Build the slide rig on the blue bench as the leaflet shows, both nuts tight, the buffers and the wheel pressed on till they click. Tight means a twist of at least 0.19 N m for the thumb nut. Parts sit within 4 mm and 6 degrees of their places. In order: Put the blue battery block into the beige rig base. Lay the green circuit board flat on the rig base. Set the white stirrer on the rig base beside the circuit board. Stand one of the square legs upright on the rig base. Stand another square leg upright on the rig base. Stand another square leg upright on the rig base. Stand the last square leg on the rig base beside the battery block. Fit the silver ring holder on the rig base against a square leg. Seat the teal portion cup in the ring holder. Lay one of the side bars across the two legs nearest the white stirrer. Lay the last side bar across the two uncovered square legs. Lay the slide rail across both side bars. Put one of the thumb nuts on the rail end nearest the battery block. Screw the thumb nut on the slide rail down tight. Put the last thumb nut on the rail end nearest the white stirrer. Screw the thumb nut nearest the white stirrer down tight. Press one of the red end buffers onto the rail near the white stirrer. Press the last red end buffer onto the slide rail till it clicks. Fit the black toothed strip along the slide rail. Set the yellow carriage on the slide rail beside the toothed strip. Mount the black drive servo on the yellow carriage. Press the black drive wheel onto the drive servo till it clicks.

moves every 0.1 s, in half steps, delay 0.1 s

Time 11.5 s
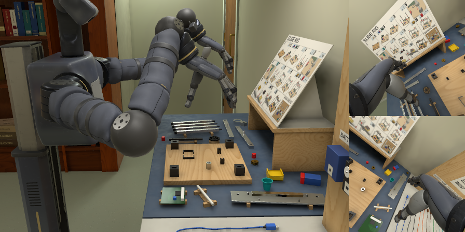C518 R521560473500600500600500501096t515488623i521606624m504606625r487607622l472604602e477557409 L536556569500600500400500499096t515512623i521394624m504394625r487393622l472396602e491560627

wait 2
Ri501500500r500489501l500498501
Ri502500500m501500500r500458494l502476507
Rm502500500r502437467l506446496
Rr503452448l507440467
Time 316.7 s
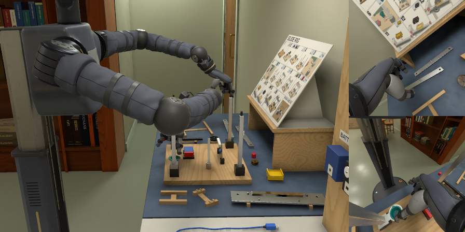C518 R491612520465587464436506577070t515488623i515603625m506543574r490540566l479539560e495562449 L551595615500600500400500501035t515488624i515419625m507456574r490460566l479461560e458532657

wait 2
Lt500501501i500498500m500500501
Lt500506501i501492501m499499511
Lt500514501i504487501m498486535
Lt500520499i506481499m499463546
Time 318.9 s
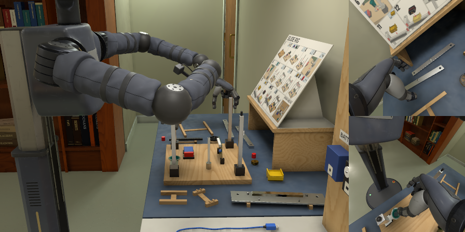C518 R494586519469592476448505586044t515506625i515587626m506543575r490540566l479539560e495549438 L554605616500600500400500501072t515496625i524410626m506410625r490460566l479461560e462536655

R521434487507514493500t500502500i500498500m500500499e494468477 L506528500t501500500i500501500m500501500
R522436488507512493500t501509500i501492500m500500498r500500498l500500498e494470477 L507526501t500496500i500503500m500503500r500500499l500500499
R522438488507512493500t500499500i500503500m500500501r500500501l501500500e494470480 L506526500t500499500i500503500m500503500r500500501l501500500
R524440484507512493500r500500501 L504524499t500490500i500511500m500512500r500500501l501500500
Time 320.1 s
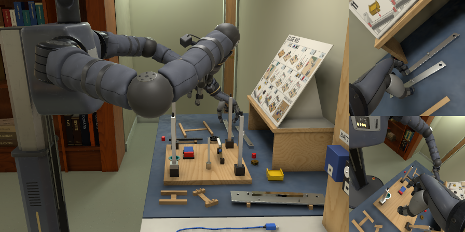C518 R514562496482598500477495597041t515508625i515585626m506543574r490540566l478539559e482540416 L558622616500600500400500501037t515479624i524428625m506427625r490460566l479461559e468541650

R533494446506514491500e471492469 Lt500498500m500502500r499500500l500500501
R536496446508514491500e471498472 Lt500495499i500504499r500500499l500499500
R537508447508512491500 Lt500501500i499500500m500499500r500500501l500500501
R537516447507512493500 Li500500501m500500501
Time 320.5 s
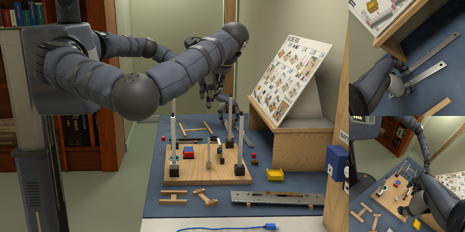C518 R522562485488599508487491599041t515508625i515585626m506543574r490540566l478539559e476540409 L558622616500600500400500501031t515475624i524430625m506429625r490460565l479461559e468542650

R537520447506514491500 L500500500
R535520447506514491500 Lm500501500
R536516446508514491500 Li500500499
R537518447508514491500
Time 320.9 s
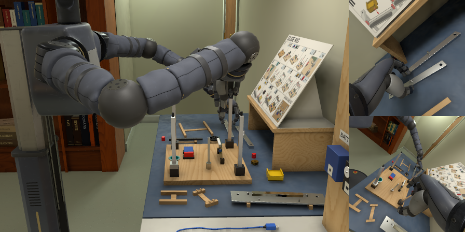C518 R531566473495599513496486599041t515508625i515585626m506543574r490540566l478539559e471542405 L558622616500600500400500501033t515477624i524429626m506429626r490460566l478461560e468542650

R536526454504510493500
R535534464501506496500
R534544471
R534548474
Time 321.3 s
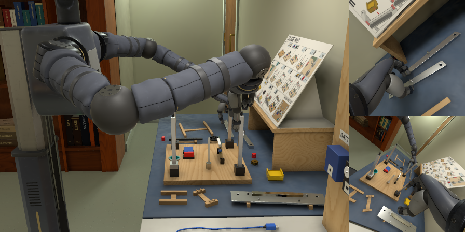C518 R538571465500599517502483598041t515508625i515585626m506543574r490540566l478539559e470544405 L558622616500600500400500501033t515477624i524429625m506429625r490460566l478461560e468542650

R532544476e513508513
R527536478
R518524484
R511516491
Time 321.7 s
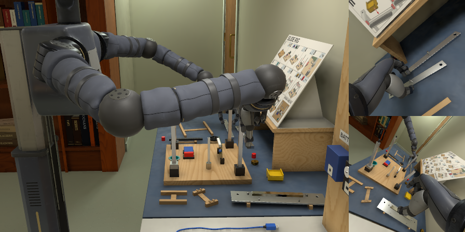C518 R545581459500598517502483598041t515508625i515585626m506543574r490540566l478539559e473547408 L558622616500600500400500501033t515477624i524429625m506429625r490460566l478461560e468542650

R506506497
hold
R500500500
hold
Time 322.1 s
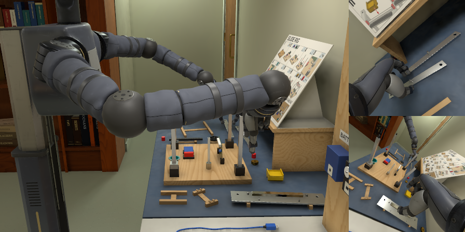C518 R546583458500599517502483599041t515508625i515586626m506543574r490540566l478539559e474547409 L558622616500600500400500501033t515477624i524429625m506429625r490460566l478461560e468542650

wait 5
L500504500
L500508500
L500514500
L499516501
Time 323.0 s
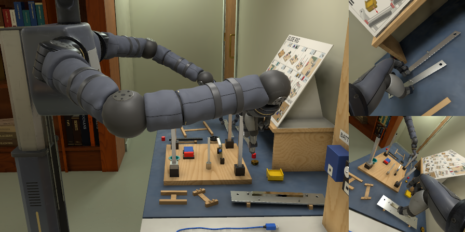C518 R546583458501599517502483599041t515508625i515586626m506543574r490540566l478539559e474547409 L558624616500600500400500501033t515477624i524429625m506429625r490460566l478461560e468543650

L499518501
L500516500
L500514500
L500512500
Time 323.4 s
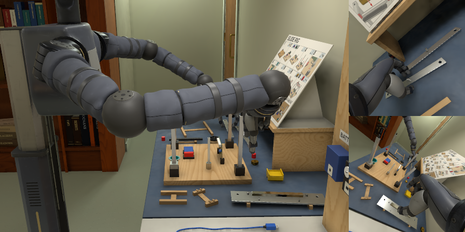C518 R546583458501599517502483599041t515508625i515586626m506543574r490540566l478539559e474547409 L558627616500600500400500501033t515477624i524429625m506429625r490460566l478461560e469545649

L500510500
L500506500
L500504500
hold
